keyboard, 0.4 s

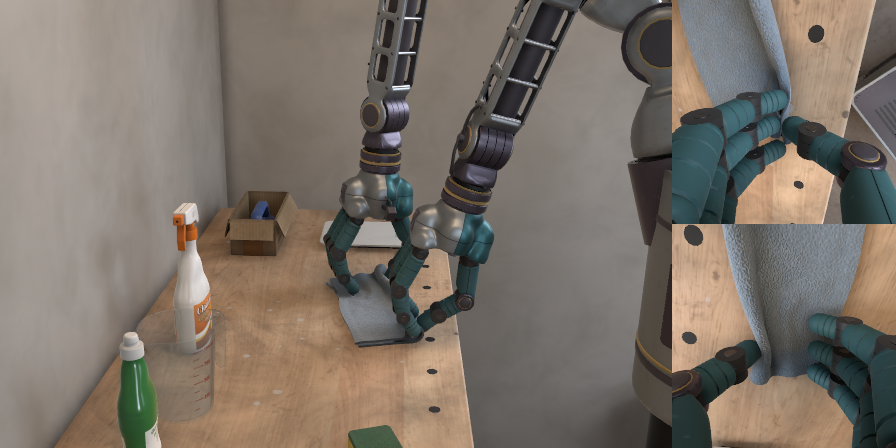R 69 667 1572, -8 100 -3, -98 -8 -19, 60, tips 0 -45 231, 37 42 234, 0 43 234, -37 45 234. L 154 657 1355, -29 96 5, 96 29 -4, 2, tips 0 12 230, 37 -9 232, 0 -17 236, -37 -9 233. Camera 699, 0 33 94, 100 0 0

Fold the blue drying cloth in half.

R> r16 z15 thumb 0 -6 0 index 0 7 0 middle 0 6 0 ring 0 5 0 L> d15 r2 s1 z49 thumb 0 27 3 index 0 -22 1 middle 0 -23 1 ring 0 -23 1
